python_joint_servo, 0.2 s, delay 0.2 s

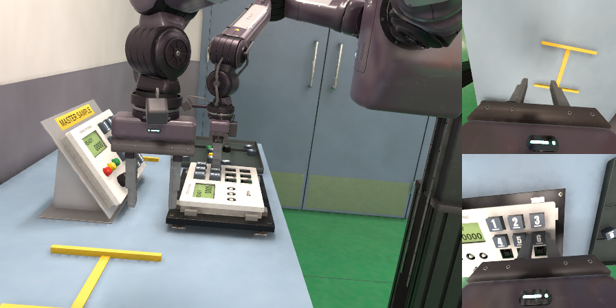R joints 101 19 -123 101 -59 4 -20, 439 -73 71, 0 0 -100, 18 -98 0, 25. L joints 115 69 -125 103 -76 6 -133, 445 383 150, 0 0 -100, 97 26 0, 46. Torso joints 777. Base. Camera 263 893 378, 14 -95 -27, -98 -17 9
right.servo_j([1.757, 0.336, -2.150, 1.764, -1.034, 0.074, -0.350])
right.gripper.move(0.025)
left.servo_j([2.006, 1.201, -2.188, 1.794, -1.333, 0.101, -2.319])
left.gripper.move(0.046)
torso.move(0.777)
base.move(0.000, 0.000, 0.000)

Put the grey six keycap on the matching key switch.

right.servo_j([1.756, 0.337, -2.151, 1.769, -1.034, 0.071, -0.347])
right.gripper.move(0.040)
left.servo_j([2.007, 1.203, -2.188, 1.796, -1.333, 0.100, -2.319])
